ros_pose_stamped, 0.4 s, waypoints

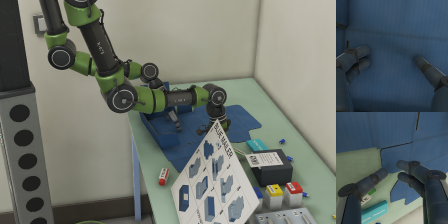R 558 -215 42, 20 47 -86, -1 88 47, 14, tips 0 -15 144, 12 16 146, -12 16 145. L 502 18 22, 38 2 -92, -7 -100 -5, 76, tips 0 47 145, 12 -46 147, -12 -46 146. Base. Camera -297 -1551 1043, 39 79 -48, 90 -44 0
right_pose: {position: {x: 0.5582, y: -0.2149, z: 0.0423}, orientation: {x: 0.021, y: 0.965, z: 0.244, w: 0.096}}
right_gripper: {position: 0.0142}
right_thumb: {thumb_x: 0.0000, thumb_y: -0.0153, thumb_z: 0.1435}
right_index: {index_x: 0.0115, index_y: 0.0157, index_z: 0.1455}
right_middle: {middle_x: -0.0115, middle_y: 0.0163, middle_z: 0.1455}
left_pose: {position: {x: 0.5015, y: 0.0175, z: 0.0218}, orientation: {x: -0.980, y: 0.039, z: -0.194, w: 0.016}}
left_gripper: {position: 0.0758}
left_thumb: {thumb_x: 0.0000, thumb_y: 0.0471, thumb_z: 0.1454}
left_index: {index_x: 0.0115, index_y: -0.0456, index_z: 0.1465}
left_middle: {middle_x: -0.0115, middle_y: -0.0460, middle_z: 0.1464}
base: {forward: 0.0000, left: 0.0000, turn_left: 0.000}

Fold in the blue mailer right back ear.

right_pose: {position: {x: 0.5592, y: -0.2159, z: 0.0402}, orientation: {x: 0.022, y: 0.965, z: 0.244, w: 0.095}}
right_gripper: {position: 0.0201}
right_thumb: {thumb_x: 0.0000, thumb_y: -0.0192, thumb_z: 0.1452}
right_index: {index_x: 0.0115, index_y: 0.0178, index_z: 0.1463}
right_middle: {middle_x: -0.0115, middle_y: 0.0183, middle_z: 0.1465}
left_pose: {position: {x: 0.5000, y: 0.0185, z: 0.0051}, orientation: {x: -0.980, y: 0.040, z: -0.192, w: 0.017}}
left_gripper: {position: 0.0808}
left_thumb: {thumb_x: 0.0000, thumb_y: 0.0535, thumb_z: 0.1456}
left_middle: {middle_x: -0.0115, middle_y: -0.0415, middle_z: 0.1478}
base: {forward: 0.0001, left: 0.0000, turn_left: 0.000}
